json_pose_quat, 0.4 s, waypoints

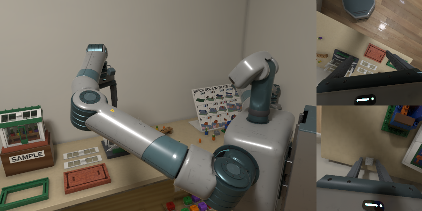R 154 -925 824, 0 0 -100, 90 -44 0, 52. L 668 82 1164, 0 0 -100, 0 100 0, 128. Base. Camera -84 763 1561, 53 -77 -35, -83 -55 -2
{"right": {"position": [0.154, -0.925, 0.824], "rotation": [0.000, 0.848, 0.530, 0.000], "gripper": 0.052}, "left": {"position": [0.668, 0.082, 1.164], "rotation": [0.001, 0.000, -1.000, -0.001], "gripper": 0.128}, "base": [0.000, 0.000, 0.000]}

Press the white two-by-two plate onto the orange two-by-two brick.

{"right": {"position": [0.154, -0.926, 0.814], "rotation": [0.002, 0.844, 0.536, 0.000]}, "left": {"rotation": [0.001, 0.002, -1.000, 0.000]}, "base": [0.000, 0.000, -0.001]}
